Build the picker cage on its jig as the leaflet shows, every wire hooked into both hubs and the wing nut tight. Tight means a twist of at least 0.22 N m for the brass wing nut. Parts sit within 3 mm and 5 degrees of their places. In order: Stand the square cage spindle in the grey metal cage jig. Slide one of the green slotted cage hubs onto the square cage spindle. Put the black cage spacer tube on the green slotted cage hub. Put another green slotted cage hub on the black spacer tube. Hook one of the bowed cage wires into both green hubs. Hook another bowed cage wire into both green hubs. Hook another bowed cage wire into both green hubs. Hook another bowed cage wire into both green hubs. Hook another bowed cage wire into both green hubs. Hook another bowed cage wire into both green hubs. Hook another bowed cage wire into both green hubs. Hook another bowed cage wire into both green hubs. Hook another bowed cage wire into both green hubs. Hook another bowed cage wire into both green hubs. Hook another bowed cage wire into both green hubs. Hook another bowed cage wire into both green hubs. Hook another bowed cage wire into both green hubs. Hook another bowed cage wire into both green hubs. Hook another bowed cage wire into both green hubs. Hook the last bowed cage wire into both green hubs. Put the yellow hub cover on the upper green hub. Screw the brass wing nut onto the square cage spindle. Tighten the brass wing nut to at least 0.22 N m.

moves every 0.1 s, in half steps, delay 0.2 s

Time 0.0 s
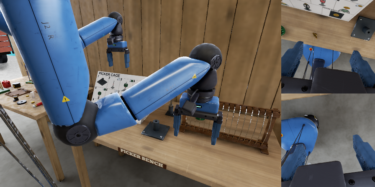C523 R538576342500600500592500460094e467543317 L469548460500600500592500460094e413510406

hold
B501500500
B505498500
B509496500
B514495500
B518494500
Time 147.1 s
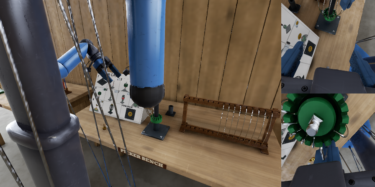C523 R503582428500600500532500405005e504540349 L464563451564574479469500405094e400539391

R500512500
R500512500
R501510498
R501510498
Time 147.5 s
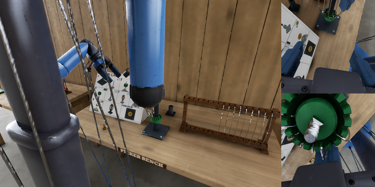C523 R503585428500600500532500405005e504540349 L464563451564574479469500405094e400539391

R500510500
R499508502
R499506502
R500506500
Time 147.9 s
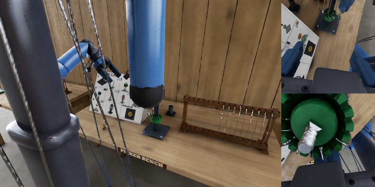C523 R503587428500600500532500405005e504540349 L464563451564574479469500405094e400539391

R501506498
hold
hold
hold
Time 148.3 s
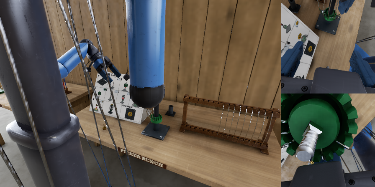C523 R503588428500600500532500405005e504540349 L464563451564574479469500405094e400539391

R500500500500500500515
R500500500500500500505
hold
hold
R500500500
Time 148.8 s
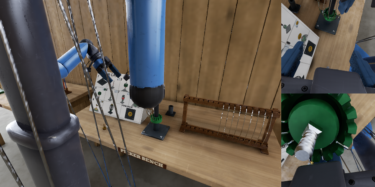C523 R503588428500600500532500405012e504540348 L464563451564574479469500405094e400539391

hold
hold
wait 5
R494498498
R484494496
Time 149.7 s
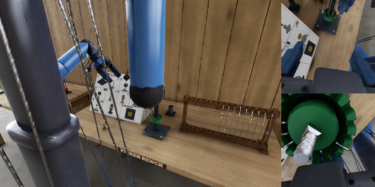C523 R503588428500600500532500405010e504540348 L464563451564574479469500405094e400539391

R479490494
R476490490
R473488487
R472486484
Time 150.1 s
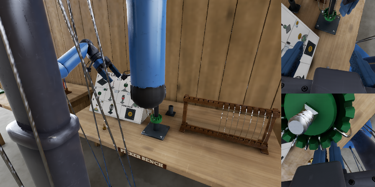C523 R500587427500600500532500405010e504539348 L464563451564574479469500405094e400539391

R485488473500496500500
R510494452500490500500
R535498441499486502500
R555500434499482502500
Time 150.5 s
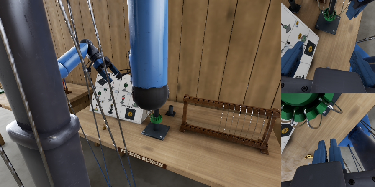C523 R496584422500600501534500406010e506539344 L464563451564574479469500405094e400539391

R571502440500480500500
R584502456501478498500
R594500475499478497500
R597500494499480497500
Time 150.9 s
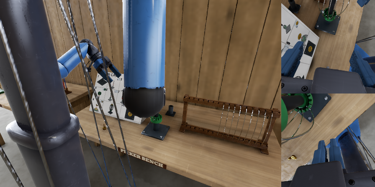C523 R509585408499600501547501412010e501535330 L464563451564574479469500405094e400539391

R600504503499480497500
R602508498499478497500
R603510490499478497500
R602512483499478497500
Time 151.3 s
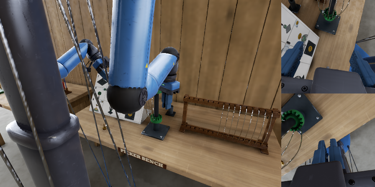C523 R530585406499600500561501421010e491536336 L464563451564574479469500405094e400539391

R601514480499478497500
R598512481501480498500
R597516483500480500500
R598524486498478499500
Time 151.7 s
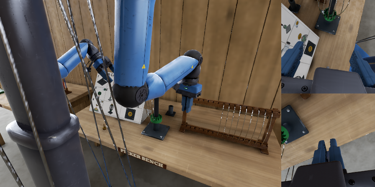C523 R553588402499600501573501432010e492539349 L464563451564574479469500405094e400539391

R600528488499478497500
R599530490499480497500
R592528491499480497500
R580526493499482497500
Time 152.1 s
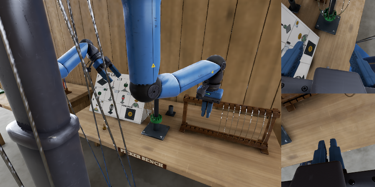C523 R574594399499600501583501445010e503540359 L464563451564574479469500405094e400539391

R562524501499488497500
R540520514501494498500
R524516520
R513514522
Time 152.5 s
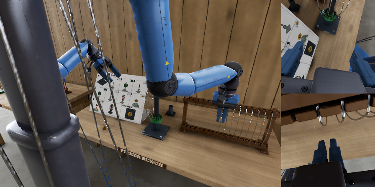C523 R589600398499600500589501454010e516539365 L464563451564574479469500405094e400539391

R509510521
R507506516
R506504511
R506504511
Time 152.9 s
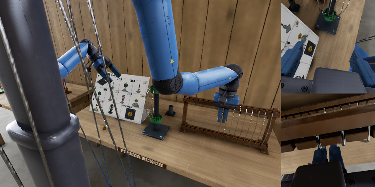C523 R592603403500600500589500455010e520538368 L464563451564574479469500405094e400539391

R503502508
R500500504
hold
hold
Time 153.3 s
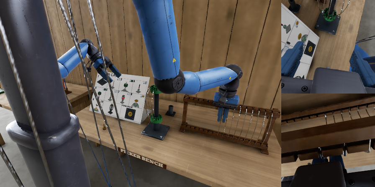C523 R593604405500600501589500455010e522538369 L464563451564574479469500405094e400539391

hold
R501498498500498500490
hold
R500500500
hold
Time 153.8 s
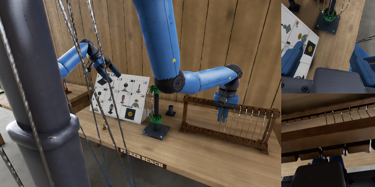C523 R593603405500600501589500455010e522538369 L464563451564574479469500405094e400539391

hold
hold
hold
hold
hold
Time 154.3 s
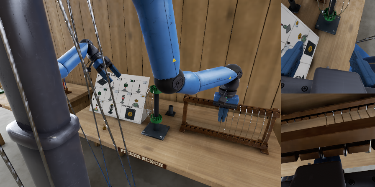C523 R593603405500600501589500455005e522538369 L464563451564574479469500405094e400539391

hold
R500496500
R500488500
R500482500
R500480500
R498482499
R500484500
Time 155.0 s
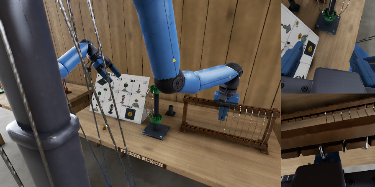C523 R593601405500600501589500455005e522538369 L464563451564574479469500405094e400539391

R498484495
R493484484
R481488473500502500500
R470490467
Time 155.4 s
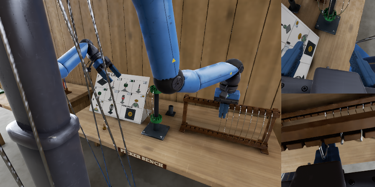C523 R593597405500600501589500455005e522538369 L464563451564574479469500405094e400539391

R452486470498504499500
R432480481497508501500
R417476493499510502500
R408474498500510500500
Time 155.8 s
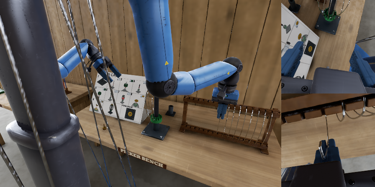C523 R586595398500600500589500453005e514540364 L464563451564574479469500405094e400539391

R404474498500510500500
R405476496501512503500
R405478501501512503500
R404482509499510502500
